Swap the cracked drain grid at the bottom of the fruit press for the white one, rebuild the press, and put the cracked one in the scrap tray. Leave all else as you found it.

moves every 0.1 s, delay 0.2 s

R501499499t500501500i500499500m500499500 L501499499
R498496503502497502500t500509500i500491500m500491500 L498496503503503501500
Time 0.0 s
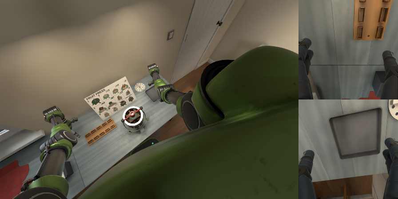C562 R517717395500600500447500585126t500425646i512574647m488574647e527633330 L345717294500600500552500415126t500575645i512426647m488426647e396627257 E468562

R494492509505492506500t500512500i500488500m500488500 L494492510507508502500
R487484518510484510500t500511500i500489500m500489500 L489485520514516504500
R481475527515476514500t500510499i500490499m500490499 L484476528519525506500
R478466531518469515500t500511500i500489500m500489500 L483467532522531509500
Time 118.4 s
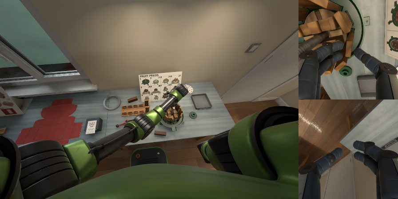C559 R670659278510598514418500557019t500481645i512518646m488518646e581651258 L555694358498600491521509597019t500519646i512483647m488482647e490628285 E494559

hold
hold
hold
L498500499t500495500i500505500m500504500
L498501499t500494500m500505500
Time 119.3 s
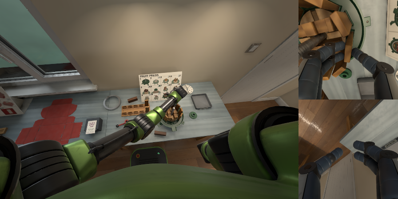C559 R670659278510598514418500557019t500481645i512518646m488518646e581651258 L555696358498600491520509598010t500514646i512487647m488487647e490628286 E494559

L499498499t500488494i500510495m500509496
L499494499t500480490i500515493m500514493
L499484499t500479489i500516493m500516493
L499472498i500517493m500516493
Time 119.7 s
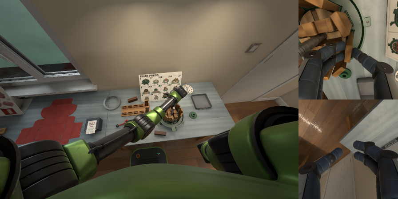C559 R670659278510598514418500557019t500481645i512518646m488518646e581651258 L554695358498600491520509598007t500512645i512489647m488488647e490628286 E494559

L498458498
L498447498
L498437498
L498431498
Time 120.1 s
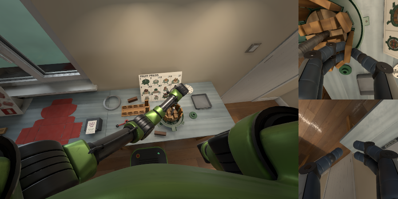C559 R670659278510598514418500557019t500481645i512518646m488518646e581651258 L554685358498600491520509598006t500512645i512489647m488488646e489629285 E494559

L493430498
L485435498500499500500
L467452496500496500500
L449471494500494500500
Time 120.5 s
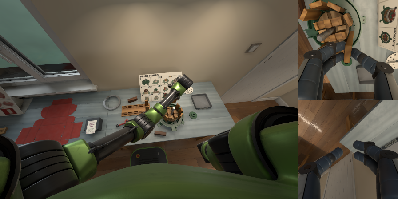C559 R670659278510598514418500557019t500481645i512518646m488518646e581651258 L553664358499600492520508598006t500512645i512489647m488488646e490628286 E494559

L435490493500492500500
L428503493499492500500
L426512493499491501500
L426517492499491501500
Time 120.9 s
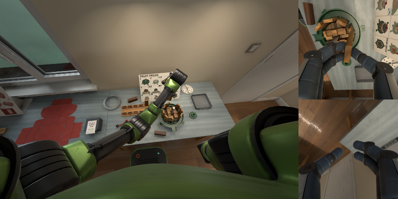C559 R670659278510598515418500557019t500481645i512518646m488518646e581651258 L536658357500600492513508599006t500512645i512489647m488488646e481635284 E494559

L427518492500491501500
L428518492500491501500
L428519492500492501500
L429520491500492501500
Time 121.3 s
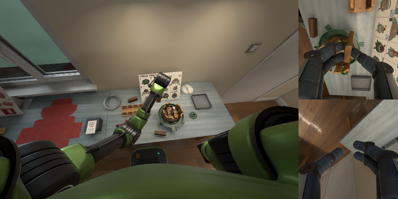C559 R670659278510598515418500557019t500481645i512518646m488518646e581651258 L514663355500600492503508600006t500512645i512489647m488488646e469643277 E494559

L430524492500492500500
L433530493500492500500
L443541494500493500500
L456552496500495501500
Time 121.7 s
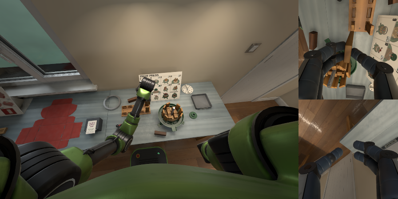C559 R670659278510598515418500557019t500481645i512518646m488518646e581651258 L492670353501600492494508599006t500511645i512489647m488488646e458649270 E494559

L472562497500497501500
L484565498
L492559498
L496547498
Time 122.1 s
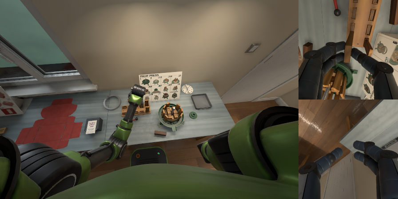C559 R671659278510598515418500557019t500481645i512518646m488518646e582651258 L481688353501600491490509599006t500511645i512489647m488488646e452653262 E494559

L498531498
hold
Lt500481491i500518491m500516492
hold
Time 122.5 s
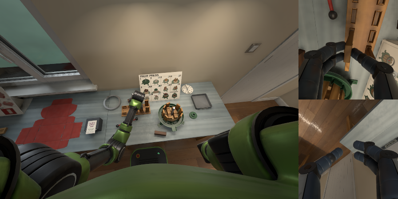C559 R671659278510598514418500557019t500481645i512518646m488518646e581651258 L480700352501600491490509599006t500511645i512488647m488488646e451653260 E494559

hold
hold
L500500500499500499500
L500502500498499499500
L500504501
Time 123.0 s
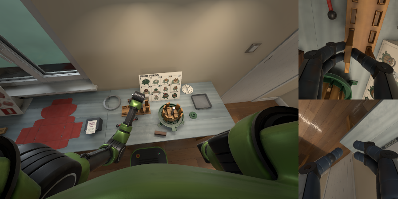C559 R671659278510598514418500557019t500481645i512518646m488518646e581651258 L480701352501600492490508599006t500512645i512489646m488488646e451653259 E494559

L500506500498500500500
L500506500499500500500
L500506499
L500507499
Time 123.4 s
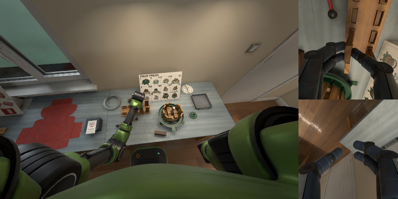C559 R671659278510598514418500557019t500481645i512518646m488518646e581651258 L481702353501599489489511599006t500512645i512489646m488488646e451653261 E494559

L499507498
L499507498
L499506499
L500506499
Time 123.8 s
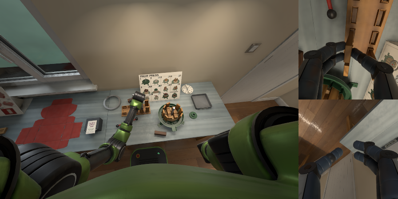C559 R671659278510598514418500557019t500481645i512518646m488518646e581651258 L481704353501599489489511599006t500512645i512489646m488488646e451653261 E494559

L500506499
L500506499
L499506499
L499505499
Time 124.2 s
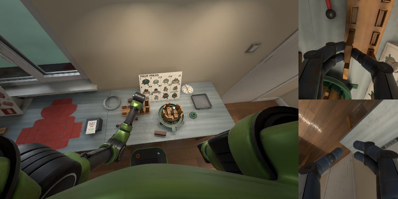C559 R671659278510598514418500557019t500481645i512518646m488518646e581651258 L481707353501599489489511599006t500512645i512489646m488488646e451653261 E494559

hold
hold
hold
hold
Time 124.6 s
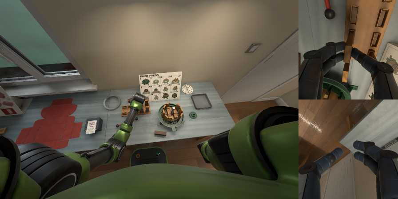C559 R671659278510598514418500557019t500481645i512518646m488518646e581651258 L481708353501599489489511599006t500512645i512489646m488488646e451653261 E494559

Lt500491496i500509496m500509496
Lt500501500i500501500m500501500
Lt500502500i500499500m500499500
L499498499t500502500i500497500m500497500
L499497499t500503500i500496500m500496500
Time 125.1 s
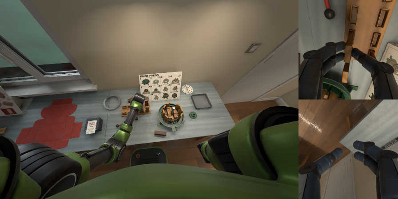C559 R671659278510598514418500557019t500481645i512518646m488518646e581651258 L481708353501599489489511599009t500514645i512488647m488487647e451653261 E494559

L499494499i500496500m500496500
L499486498i500496500
L499475498t500502500
L504463499t500502500
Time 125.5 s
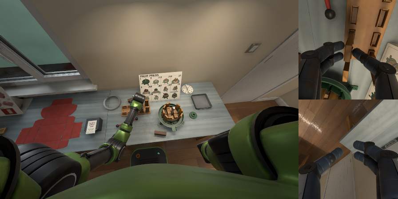C559 R671659278510598514418500557019t500481645i512518646m488518646e581651258 L481707353501599489489511599016t500517645i512484647m488483647e451653261 E494559

L510454500500498500500
L525451501500496500500
L538452502500494500500
L550459503500493500500
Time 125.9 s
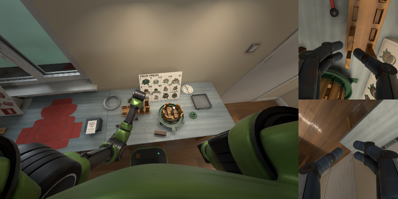C559 R671659278510598515418500557019t500481645i512518646m488518646e582651258 L484694353501599489488511599019t500518645i512482647m488483647e453652263 E494559

L558466504500492500500
L562472505501491500500
L564475505501490500500
L565477505501490500500
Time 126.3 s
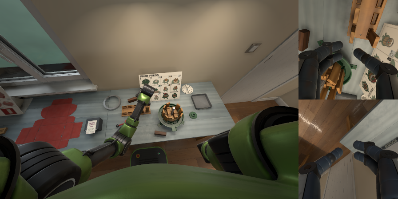C559 R671659278510598514418500557019t500481645i512518646m488518646e581651258 L500683354502599490480510597019t500518645i512482647m488483647e461649270 E494559

L566479504501490500500
L567485503501490500500
L567492503501490500500
L563506503501491500500
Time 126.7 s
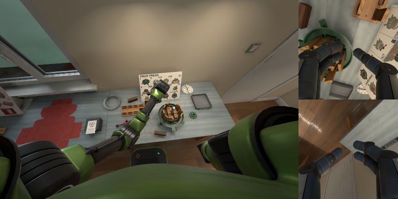C559 R670659278510598514418500557019t500481645i512518646m488518646e581651258 L521677356503600491469509595019t500518645i512482647m488483647e473642278 E494559

L556520503501492500500
L541536501
L524545500
L511544499500498499500
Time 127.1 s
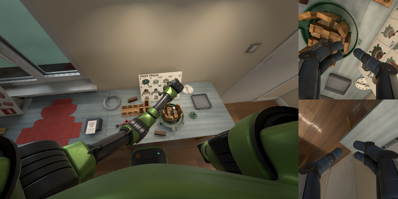C559 R670659278510598514418500557019t500481645i512518646m488518646e581651258 L539681357503600492461509592019t500518645i512482647m488483647e485633283 E494559

L503537498
L500524498
hold
hold
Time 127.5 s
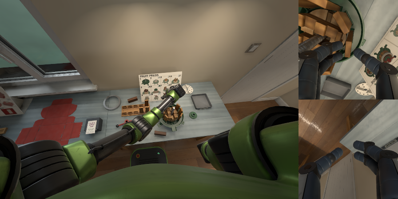C559 R670659278510598514418500557019t500481645i512518646m488518646e581651258 L542694357503600491459509591019t500518645i512482647m488483647e487631284 E494559

hold
hold
hold
L499500498t500497500i500505500m500504500
L499500498501500500500t500496500m500505500
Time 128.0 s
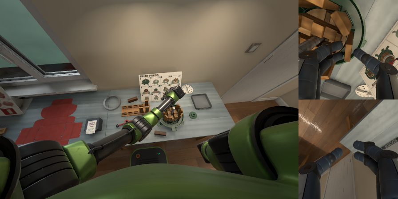C559 R670659278510598514418500557019t500481645i512518646m488518646e581651258 L542695357504600492459509591019t500518645i512482647m488483647e487632284 E494559

Li500506500m500505500
L499500499t500496501i500506500m500505500
Lt500496500i500506500m500505500
Lt500501500i500503500m500505500
L499498499t500493496i500506497m500506497
